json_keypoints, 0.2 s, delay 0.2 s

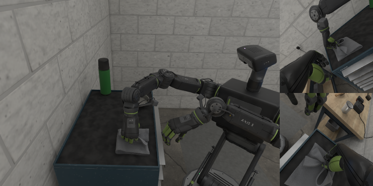R 597 -285 61, -27 -26 -93, 65 66 -37, 0, tips 15 37 126, 22 52 126, 3 50 125, -13 47 122, -28 49 109. L 537 -120 133, 12 -12 -99, -71 68 -17, 28, tips 15 -25 124, 21 -68 126, 4 -68 125, -12 -69 122, -28 -71 109. Camera 1040 188 673, -61 -62 -49, -72 70 2
{"right": {"points": [629.1, -254.0, 172.0, 590.2, -291.8, 64.5, 603.3, -278.6, 57.0], "thumb": [15.1, 36.9, 125.8], "index": [22.0, 52.2, 126.2], "middle": [2.5, 50.4, 125.0], "ring": [-13.0, 47.2, 121.5], "little": [-27.5, 49.1, 109.0]}, "left": {"points": [522.2, -104.9, 251.0, 519.4, -103.1, 128.6, 553.6, -136.1, 136.9], "thumb": [14.7, -24.9, 124.5], "index": [20.6, -68.1, 125.7], "middle": [3.9, -68.3, 125.2], "ring": [-12.4, -68.8, 122.0], "little": [-27.6, -70.6, 109.4]}}

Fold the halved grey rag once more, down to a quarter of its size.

{"right": {"points": [633.2, -249.9, 168.2, 592.7, -290.1, 62.2, 605.4, -276.9, 54.2], "thumb": [19.5, 77.7, 104.3], "index": [18.4, 30.7, 115.6], "middle": [4.6, 40.8, 119.6], "ring": [-12.9, 47.1, 121.5]}, "left": {"points": [522.2, -105.1, 250.9, 519.5, -103.4, 128.6, 553.6, -136.3, 136.8], "thumb": [14.8, -24.7, 124.5], "index": [20.5, -68.1, 125.7], "middle": [3.9, -68.1, 125.1], "ring": [-12.3, -68.9, 121.9], "little": [-27.4, -70.4, 109.3]}}
